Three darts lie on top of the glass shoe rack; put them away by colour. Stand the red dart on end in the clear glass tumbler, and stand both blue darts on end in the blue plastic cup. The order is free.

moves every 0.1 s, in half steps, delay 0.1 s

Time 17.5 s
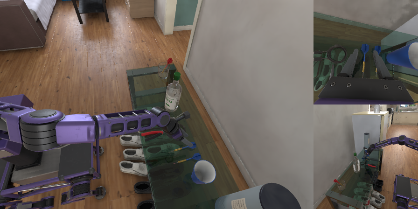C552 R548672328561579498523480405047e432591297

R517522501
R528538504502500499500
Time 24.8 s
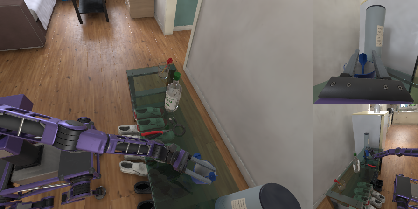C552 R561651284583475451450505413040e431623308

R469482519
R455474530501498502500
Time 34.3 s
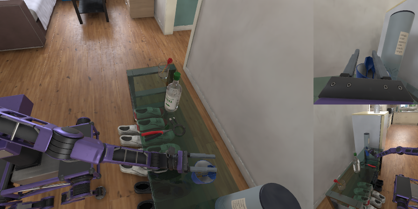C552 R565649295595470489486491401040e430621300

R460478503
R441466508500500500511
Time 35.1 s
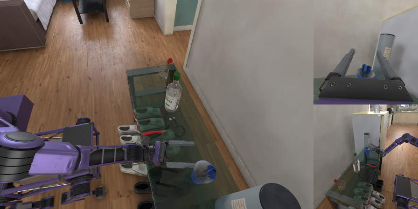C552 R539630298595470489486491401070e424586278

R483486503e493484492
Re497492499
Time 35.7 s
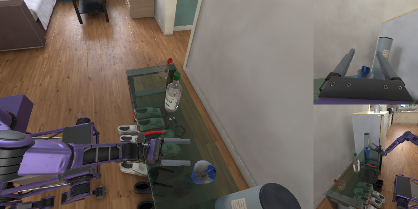C552 R537629298595470489486491401070e423583277

hold
hold
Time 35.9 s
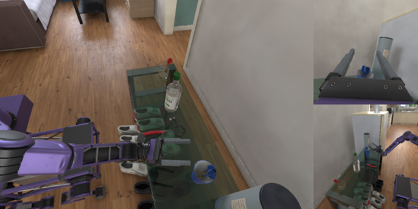C552 R537629298595470489486491401070e423583277

hold
hold
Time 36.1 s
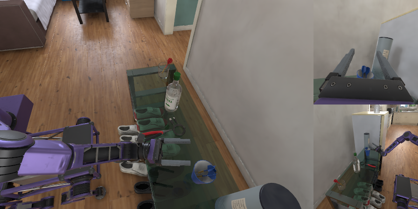C552 R537629298595470489486491401070e423583277

hold
hold
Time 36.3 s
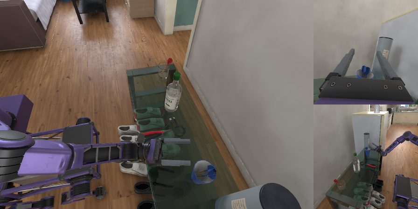C552 R537629298595470489486491401070e423583277

done
